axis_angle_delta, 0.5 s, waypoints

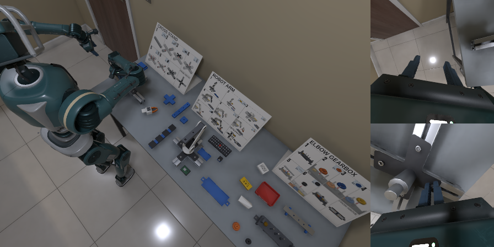R 453 44 58, -1 0 -100, -47 88 1, 8. L 494 276 169, 34 4 -94, -62 -74 -26, 60. Base. Camera -97 -740 1158, 41 20 -89, 53 -85 5

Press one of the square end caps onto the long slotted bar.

right position: 0.1 0.1 0.1; rotation: 0.00 0.00 -1.00 44.1; gripper: 0.0
left position: 0.0 0.0 0.0
base: 0.0 0.0 0.0
